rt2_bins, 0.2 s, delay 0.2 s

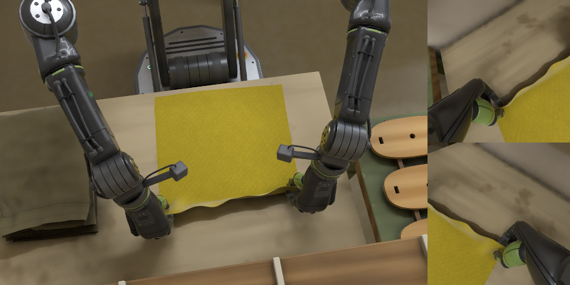R 647 -138 26, -38 20 -90, 92 10 -37, 0, tips 12 39 124, 17 54 125, 6 44 67, -10 41 60, -21 40 54. L 643 129 26, -38 -21 -90, -92 10 37, 0, tips 12 -39 124, 16 -54 125, 6 -44 67, -10 -42 59, -21 -40 54. Base. Camera 867 -74 931, -37 6 -93, 15 99 0

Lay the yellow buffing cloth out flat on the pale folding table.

0 129 128 128 127 125 128 218 128 128 128 128 128 128 128 128 129 128 128 129 128 128 128 130 129 128 128 127 127 217 128 128 128 128 128 128 128 127 129 128 128 129 128 128 129 128 128 128
